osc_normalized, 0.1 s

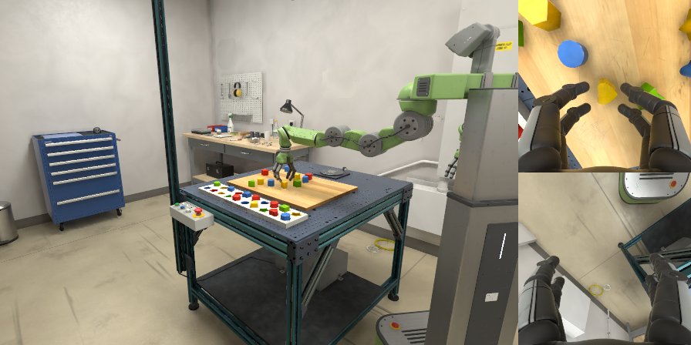R 451 -364 89, 0 0 -100, 0 100 0, 126, tips 18 -74 147, 18 74 147, -18 74 147, -18 -74 147. L 577 596 77, 5 2 -100, 28 -96 -1, 44, tips 18 30 146, 18 -30 146, -18 -29 146, -18 29 146. Base. Camera -969 904 523, 96 -11 -25, -11 -99 -1

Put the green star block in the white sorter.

[0.000, 0.000, 0.000, 0.000, 0.000, 0.000, -1.00, 0.000, 0.000, 0.000, 0.000, 0.000, 0.000, 0.000, 0.000, 0.000, 0.000, 0.000, 0.000, 0.010, -0.033, 0.026, 0.011, -0.046, -0.077, 0.30, 0.000, 0.000, 0.000, 0.000, 0.000, 0.000, 0.000, 0.000, 0.000, 0.000, 0.000, 0.000, 0.000, 0.000, 0.000]
